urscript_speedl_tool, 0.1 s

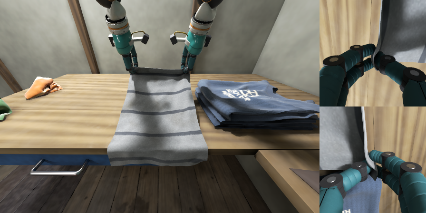R 110 104 465, -5 87 49, -1 -49 87, 0, tips 0 -5 146, 12 3 147, -12 3 147. L -111 103 462, 5 87 49, 0 49 -87, 0, tips 0 7 147, 12 -4 148, -12 -3 148. Base. Head 0 32. Camera 1065, 0 53 85, 100 0 0

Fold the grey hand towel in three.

speedl(in_tool([-0.003, 0.030, 0.064, -0.10, 0.01, 0.00]), a=5) # right
rq_move(255) # right
set_thumb([0.000, 0.000, 0.000]) # right
set_index([0.000, 0.000, 0.000]) # right
set_middle([0.000, 0.000, 0.000]) # right
speedl(in_tool([0.001, -0.022, 0.065, 0.13, -0.04, -0.06]), a=5) # left
rq_move(255) # left
set_thumb([0.000, 0.000, 0.000]) # left
set_index([0.000, 0.000, 0.000]) # left
set_middle([0.000, 0.000, 0.000]) # left
set_base([0.000, 0.000, 0.00])
set_head([0.00, 0.00])
